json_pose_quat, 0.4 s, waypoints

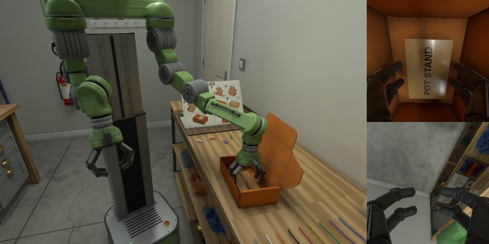R 478 -201 1059, 26 0 -97, 0 100 0, 39, tips 19 -28 131, 18 28 131, -18 28 131, -18 -28 130. L 613 275 892, 0 0 -100, -42 -91 0, 96, tips 18 56 147, 18 -55 147, -18 -56 146, -18 56 147. Base. Camera 1029 -296 1464, -76 49 -42, 55 84 -2
{"right": {"position": [0.478, -0.201, 1.059], "rotation": [0.131, 0.001, 0.991, 0.000], "gripper": 0.039, "thumb": [0.019, -0.028, 0.131], "index": [0.018, 0.028, 0.131], "middle": [-0.018, 0.028, 0.131], "ring": [-0.018, -0.028, 0.130]}, "left": {"position": [0.613, 0.275, 0.892], "rotation": [0.000, -0.976, 0.218, -0.002], "gripper": 0.096, "thumb": [0.018, 0.056, 0.147], "index": [0.018, -0.055, 0.147], "middle": [-0.018, -0.056, 0.146], "ring": [-0.018, 0.056, 0.147]}, "base": [0.000, 0.000, 0.000]}

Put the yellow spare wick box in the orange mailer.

{"right": {"rotation": [0.132, 0.001, 0.991, 0.000], "gripper": 0.040}, "left": {"position": [0.624, 0.268, 1.054], "rotation": [0.010, -0.986, 0.149, -0.069], "gripper": 0.097, "index": [0.018, -0.056, 0.147], "ring": [-0.018, 0.056, 0.146]}}
